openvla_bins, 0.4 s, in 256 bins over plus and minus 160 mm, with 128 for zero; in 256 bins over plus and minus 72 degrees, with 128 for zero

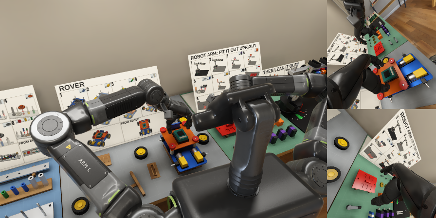R 286 4 954, 30 71 64, -12 -64 76, 87, tips 15 -5 124, 24 98 127, 6 97 125, -9 40 67, -21 39 60. L 59 73 876, 1 76 65, -91 28 -31, 58, tips 15 -10 125, 23 -84 126, 6 -83 126, -10 -40 66, -21 -39 60. Base. Camera 758, 0 -77 -64

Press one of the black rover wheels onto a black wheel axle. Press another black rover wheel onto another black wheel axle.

103 142 127 128 128 128 178 129 141 129 128 127 129 128 123 128 127 128 126 128 128 126 98 128 121 133 108 117 194 128 129 128 128 128 128 128 127 128 128 128 128 128 128 128 128 128 128
